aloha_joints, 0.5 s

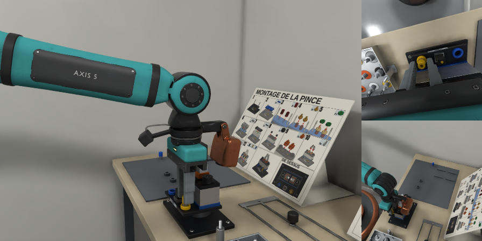R joints 17 -8 110 0 78 -7, 546 -149 79, -1 0 -100, 17 98 0, 23. Camera 221 -653 364, 52 83 -19, 85 -53 -1
[0.298, -0.141, 1.924, 0.001, 1.363, -0.123, 0.21]

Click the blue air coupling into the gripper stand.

[0.182, -0.135, 1.774, 0.002, 1.506, -0.007, 0.26]
